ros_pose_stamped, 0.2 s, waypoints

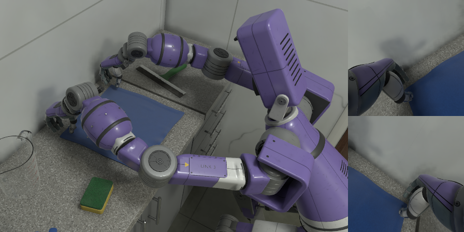R 772 20 35, 0 0 -100, 100 4 0, 30, tips 15 24 124, 21 69 125, 4 70 125, -13 69 121. L 761 295 35, 0 0 -100, -100 -4 0, 30, tips 15 -24 124, 21 -69 125, 4 -70 125, -12 -70 122. Camera 150 828 847, 28 -66 -69, -88 -46 8
right_pose: {position: {x: 0.7723, y: 0.0197, z: 0.0350}, orientation: {x: -0.691, y: -0.722, z: -0.001, w: 0.001}}
right_gripper: {position: 0.0304}
right_thumb: {thumb_x: 0.0151, thumb_y: 0.0241, thumb_z: 0.1243}
right_index: {index_x: 0.0207, index_y: 0.0695, index_z: 0.1250}
right_middle: {middle_x: 0.0036, middle_y: 0.0695, middle_z: 0.1254}
right_ring: {ring_x: -0.0128, ring_y: 0.0693, ring_z: 0.1213}
left_pose: {position: {x: 0.7605, y: 0.2947, z: 0.0347}, orientation: {x: -0.721, y: 0.692, z: 0.001, w: 0.000}}
left_gripper: {position: 0.0304}
left_thumb: {thumb_x: 0.0152, thumb_y: -0.0241, thumb_z: 0.1242}
left_index: {index_x: 0.0209, index_y: -0.0694, index_z: 0.1249}
left_middle: {middle_x: 0.0041, middle_y: -0.0697, middle_z: 0.1249}
left_ring: {ring_x: -0.0124, ring_y: -0.0703, ring_z: 0.1217}

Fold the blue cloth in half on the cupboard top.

right_pose: {position: {x: 0.7725, y: 0.0219, z: 0.0150}, orientation: {x: -0.690, y: -0.724, z: 0.000, w: 0.001}}
right_gripper: {position: 0.0305}
right_thumb: {thumb_x: 0.0156, thumb_y: 0.0238, thumb_z: 0.1243}
right_middle: {middle_x: 0.0036, middle_y: 0.0698, middle_z: 0.1248}
left_pose: {position: {x: 0.7584, y: 0.2948, z: 0.0147}, orientation: {x: -0.721, y: 0.693, z: 0.000, w: 0.001}}
left_gripper: {position: 0.0307}
left_thumb: {thumb_x: 0.0153, thumb_y: -0.0236, thumb_z: 0.1241}
left_index: {index_x: 0.0209, index_y: -0.0695, index_z: 0.1249}
left_ring: {ring_x: -0.0125, ring_y: -0.0705, ring_z: 0.1217}
